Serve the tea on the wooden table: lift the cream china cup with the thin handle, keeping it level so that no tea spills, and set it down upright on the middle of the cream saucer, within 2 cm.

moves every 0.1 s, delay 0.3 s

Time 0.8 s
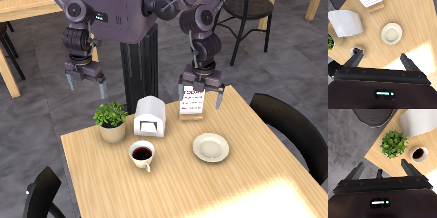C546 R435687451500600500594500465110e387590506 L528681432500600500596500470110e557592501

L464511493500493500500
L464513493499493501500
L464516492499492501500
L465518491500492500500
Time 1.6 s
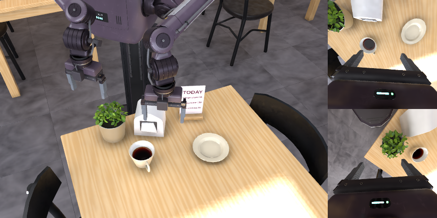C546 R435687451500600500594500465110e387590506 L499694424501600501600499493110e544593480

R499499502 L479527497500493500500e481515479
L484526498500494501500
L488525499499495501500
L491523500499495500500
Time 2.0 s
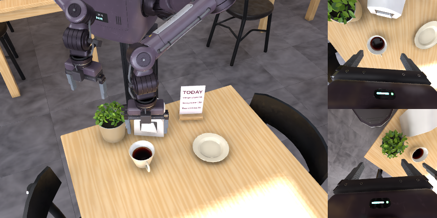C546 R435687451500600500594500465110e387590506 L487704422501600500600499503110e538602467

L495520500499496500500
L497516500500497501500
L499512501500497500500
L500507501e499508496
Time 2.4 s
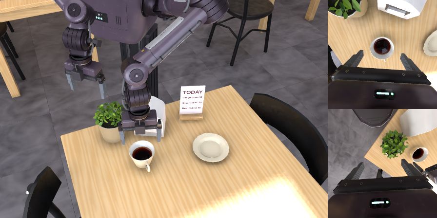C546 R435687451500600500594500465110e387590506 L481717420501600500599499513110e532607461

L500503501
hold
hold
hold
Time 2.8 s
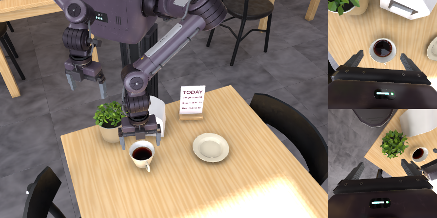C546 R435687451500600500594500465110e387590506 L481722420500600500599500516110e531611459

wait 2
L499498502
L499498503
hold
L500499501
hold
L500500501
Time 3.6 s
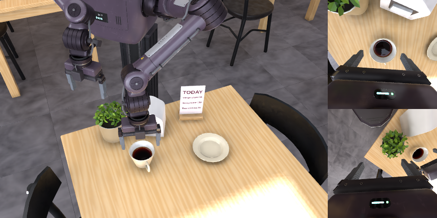C546 R435687451500600500594500465110e387590506 L481722421500600500599500516110e531611459

L500501501
L500503501500501500500
L500507501
L500511500500502500500
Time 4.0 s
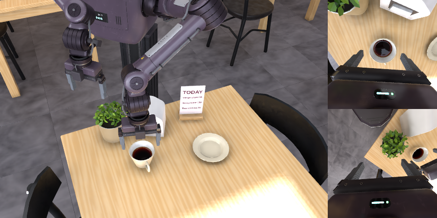C546 R435687451500600500594500465110e387590506 L481722420500600500599500516110e531611459

L500514500500503500500
L500516500499503500500
L500516500499503501500
L501516501500503501500
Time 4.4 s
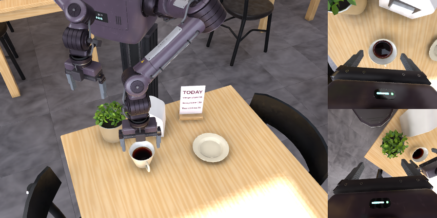C546 R435687451500600500594500465110e387590506 L481725420500600500599500514110e530613458

L501513501500503500500
L500511501500503500500
L499507501
L499504501
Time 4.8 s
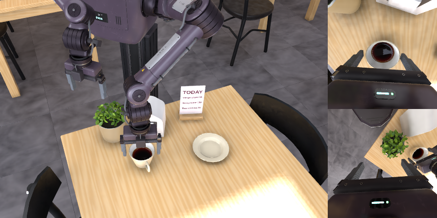C546 R435687451500600500594500465110e387590506 L481733420499600500600501509110e529616456

L499501501
hold
hold
L500499501499500500496
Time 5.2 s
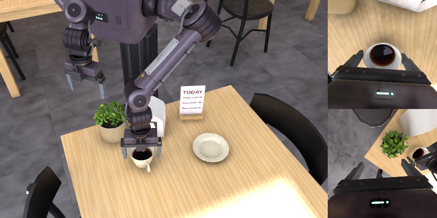C546 R435687451500600500594500465110e387590506 L481737420499600500600500507110e527618455

hold
L500499502500500500496
hold
L499499501
L499499501500500500496
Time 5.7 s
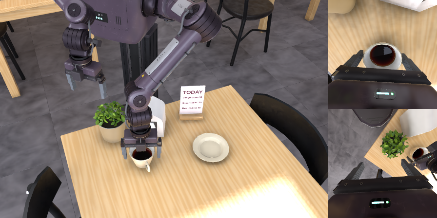C546 R435687451500600500594500465110e387590506 L481737420499600500600501507110e528618455

hold
L500499501500500500496
hold
L500499501500500500496
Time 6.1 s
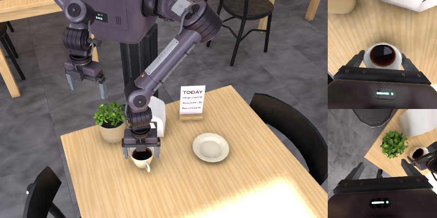C546 R435687451500600500594500465110e387590506 L481737420499600500600501507102e527618455

hold
L499499501500500500496
hold
L499499501499500499496
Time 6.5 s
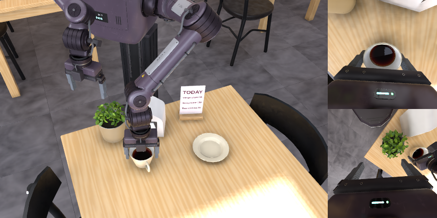C546 R435687451500600500594500465110e387590506 L481737420499600500600501507094e528618455

L499499501499500499505
L499499501500500500500
hold
hold
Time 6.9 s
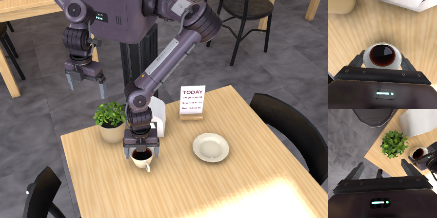C546 R435687451500600500594500465110e387590506 L481737420500600500600500507094e527618455

hold
L499498502
L499496502
L500493501
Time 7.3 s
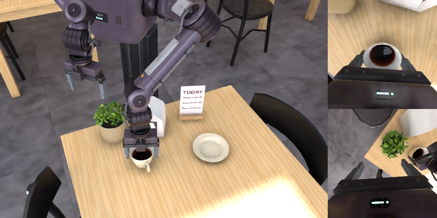C546 R435687451500600500594500465110e387590506 L481737420500600500600500507093e527618455

L500488501
L501485501
L500482501
L499482501
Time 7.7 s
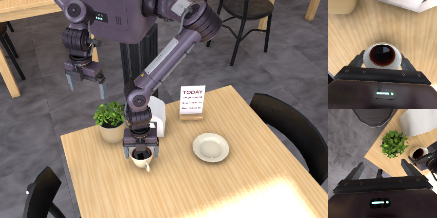C546 R435687450500600500594500465110e387590506 L481736420500600500600500507093e528618455

L499482501
L500481501
L500483502
L500486502
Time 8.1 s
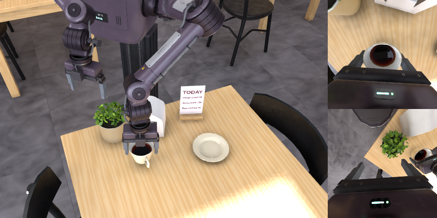C546 R435687451500600500594500465110e387590507 L481729420499600500600501507093e529614457

L499488501
L499490500
L500494501
hold
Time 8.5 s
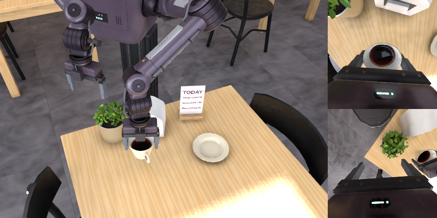C546 R435687451500600500594500465110e387590506 L481723420500600500600500507093e531611459

hold
hold
hold
hold
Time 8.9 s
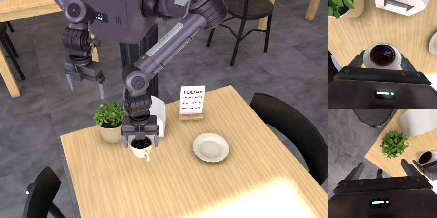C546 R435687451500600500594500465110e387590506 L481721420500600500600500507093e531610460

hold
hold
L500498501
L501498501
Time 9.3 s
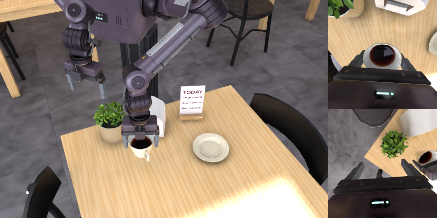C546 R435687451500600500594500465110e387590506 L481721420500600500600500507093e531610460

L503498501
L504497501
L505497501
L507498501
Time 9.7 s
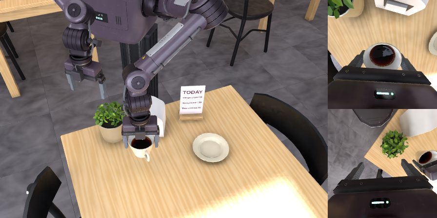C546 R435687451500600500594500465110e387590506 L482721420500600500600500507093e531610460

L509498501
L510498501
L512498500
L514497500
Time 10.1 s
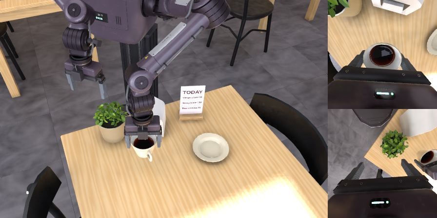C546 R435687451500600500594500465110e387590506 L484721419500600500600500507093e533610461

L516497501
L517497502
L519497502
L521497503
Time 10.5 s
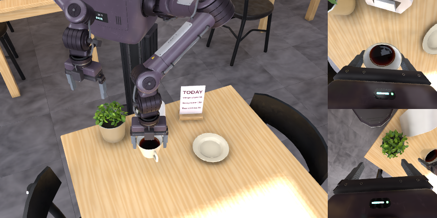C546 R435687451500600500594500465110e387590506 L490721419500600500600500507093e537610462

L522497504
L523498504
L525498503
L526497504
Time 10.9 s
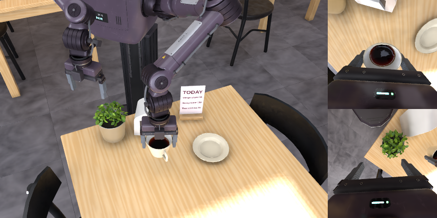C546 R435687451500600500594500465110e387590506 L498720420499600500600501507093e543611466

L526497506
L526497507
L526498508
L526499508
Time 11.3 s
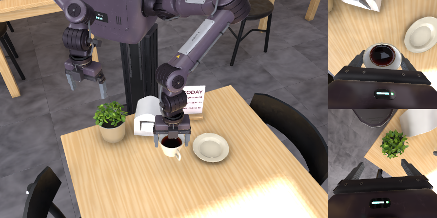C546 R435687451500600500594500465110e387590506 L509720421499600500600501507093e551612471

L525499508
L523500507
L522501508
L522501509
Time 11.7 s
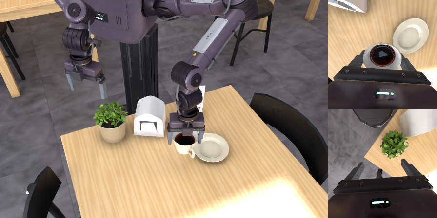C546 R435687451500600500594500465110e387590506 L521720424499600500600501507093e559616479

L521501509
L520502509e507505510
L519503509e502492507
L516503509e500486506
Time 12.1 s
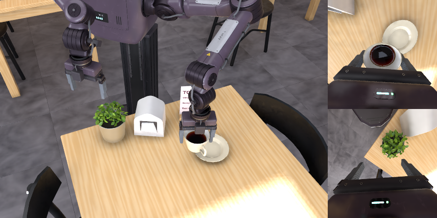C546 R435687451500600500594500465110e387590506 L531721427499600500600501507093e566622486

L514503509e500490505
L513504509e501495505
L511504507e501497504
L509504506
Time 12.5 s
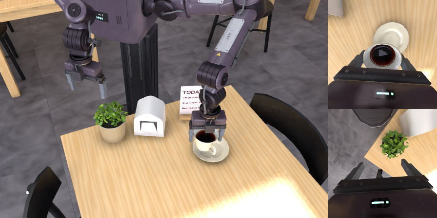C546 R435687451500600500594500465110e387590506 L539724430499600500600501507093e568621490

L506504505
L504503505
L503502505
L501501504
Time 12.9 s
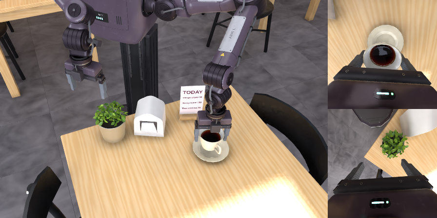C546 R435687451500600500594500465110e387590506 L543726432499600500600501507093e569619493

L500501503
L500500502
hold
hold
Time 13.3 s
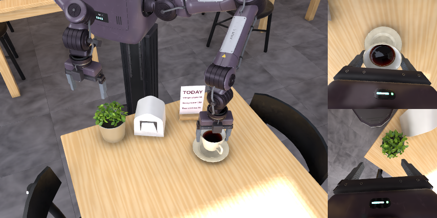C546 R435687451500600500594500465110e387590506 L545728434500600500600500507093e569618493

hold
hold
hold
L499500502
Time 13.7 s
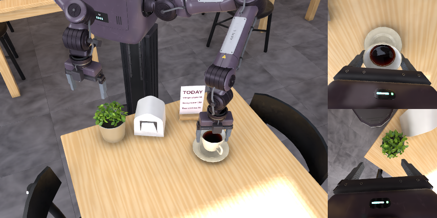C546 R435687451500600500594500465110e387590506 L546729434500600500600500507093e569619493

L499502502
L500503502
L500504502
L500506503
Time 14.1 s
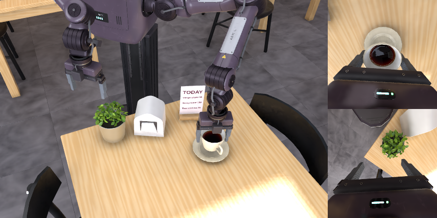C546 R435687451500600500594500465110e387590506 L545729434500600500600500507093e569619493

L499506503
L500506502
L500505501
L499503502
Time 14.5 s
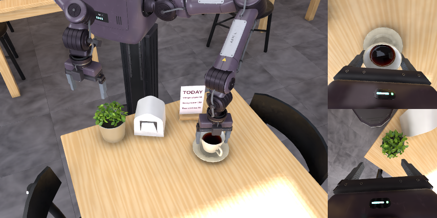C546 R435687451500600500594500465110e387590506 L545732434500600500600500507093e569621492

L499501503
L500500503
L500499502
hold
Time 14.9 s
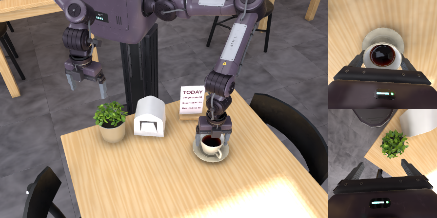C546 R435687451500600500594500465110e387590506 L545735434500600500600500507093e570624492

hold
L500500502500500500516
hold
hold
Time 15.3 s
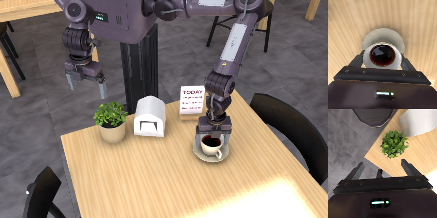C546 R435687451500600500594500465110e387590506 L545736435499600500600501507093e570624492

hold
hold
hold
hold
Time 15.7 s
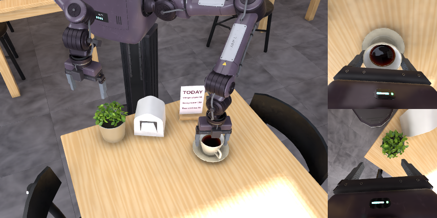C546 R435687451500600500594500465110e387590506 L545736435499600500600501507102e570624492

L500498502
L500496502
L499494502
L499490502
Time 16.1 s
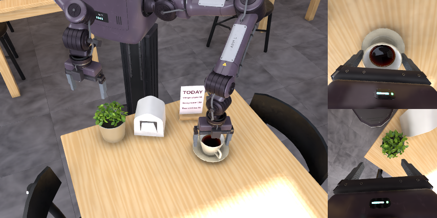C546 R435687451500600500594500465110e387590506 L545736435499600500600501507109e570624492

L500486502
L500481501
L500477501
L499473501
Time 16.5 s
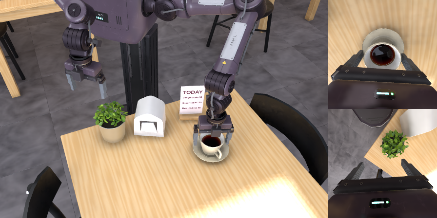C546 R435687451500600500594500465110e387590506 L545735435499600500600501507109e569622492

L500470502
L501468502e495480507
L500466502e494480507
L499465501
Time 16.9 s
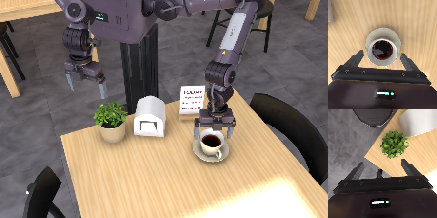C546 R435687451500600500594500465110e387590506 L545725435499600500600501507109e568615494

L500465501
L500466502
L499467502
L499470501
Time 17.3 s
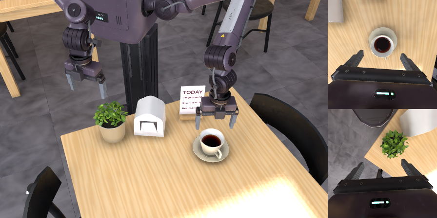C546 R435687451500600500594500465110e387590506 L546710435500600500600500507109e566606499

L499473501
L500476501
L500481501
L500486501e495492500
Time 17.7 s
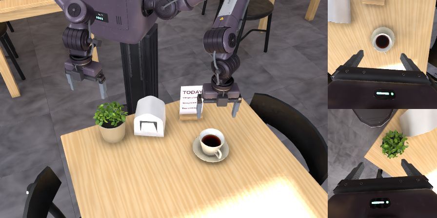C546 R435687451500600500594500465110e387590506 L546696435499600500600501507109e564600503

L500490502
L499493502
L499496502
hold
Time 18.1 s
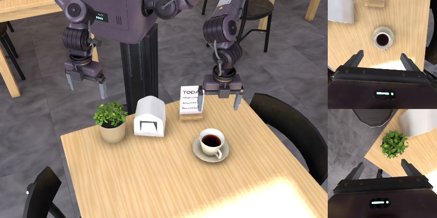C546 R435687451500600500594500465110e387590506 L546688435499600500600501507109e563596505

hold
hold
hold
hold
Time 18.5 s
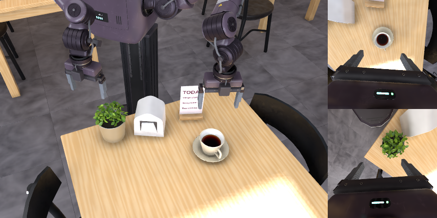C546 R435687451500600500594500465110e387590506 L546686435499600500600501507109e562595506

hold
hold
hold
hold
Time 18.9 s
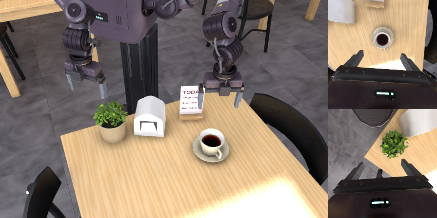C546 R435687451500600500594500465110e387590506 L546686435499600500600501507109e562595506

hold
hold
hold
hold
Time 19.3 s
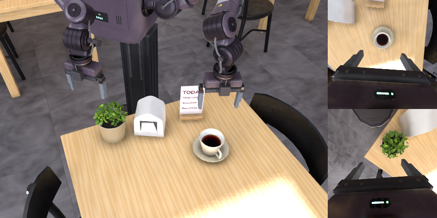C546 R435687451500600500594500465110e387590506 L546686435499600500600501507109e562595506

hold
hold
hold
hold
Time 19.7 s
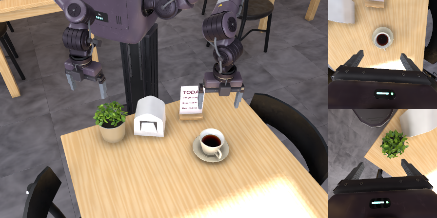C546 R435687451500600500594500465110e387590506 L546686435499600500600501507109e562595506

done
